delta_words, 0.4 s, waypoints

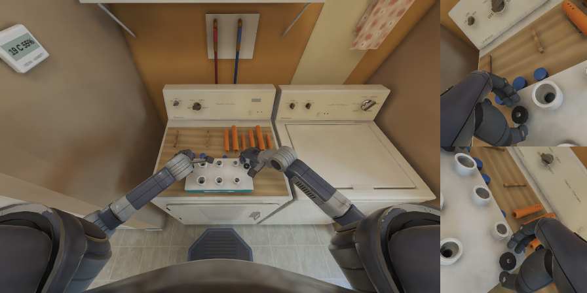R 129 627 329, -1 100 0, -56 0 83, 37, tips 15 21 125, 23 73 125, 6 73 125, -10 40 66, -22 39 59. L -141 626 327, -1 100 0, 21 0 -98, 37, tips 15 -21 124, 24 -73 125, 6 -73 125, -10 -40 66, -21 -39 59. Base. Head 0 55. Camera 1625, 0 82 57, 100 0 0

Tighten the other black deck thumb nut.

R down 8 tipaway 0 close 1t500501500i500499500m500499500r500501499l500500500 L down 8 near 1 cw 1 close 1t500500500i500500500m500501500r500500500l500500500 B499500500 E499500
